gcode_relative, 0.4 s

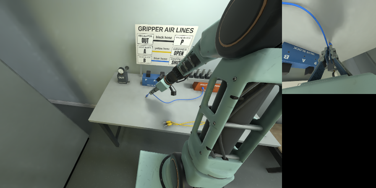R 484 135 103, 25 45 -85, -87 48 0, 3. Base. Camera -2 146 607, 67 10 -74, 14 -99 0

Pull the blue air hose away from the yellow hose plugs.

G91 G1 X-12.2 Y-22.9 Z-46.5 A0.0 B-0.3 C-1.1 S0.0
